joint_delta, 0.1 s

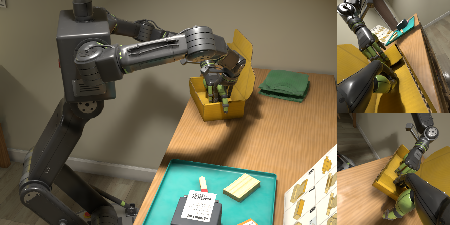R joints 105 13 -132 77 -36 39 122, 505 -21 909, 1 -18 -98, -1 98 -18, 85, tips 15 -3 124, 21 97 125, 4 97 125, -12 97 122, -28 98 106. L joints 59 41 -74 76 121 -53 -76, 502 113 855, 2 -28 -96, -5 96 -28, 0, tips 15 -51 121, 23 -54 126, 4 -51 124, -13 -51 122, -27 -53 110. Torso joints 446. Base. Camera 67 -1422 1732, 14 85 -50, 98 -17 -2

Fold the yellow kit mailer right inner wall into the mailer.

R496490502491478511522497t500500500i500501500m500495501r500500500l500500500 L494497498492499500494500t503479488i496518491m500507497r500500500l500500500 T502 B500500500
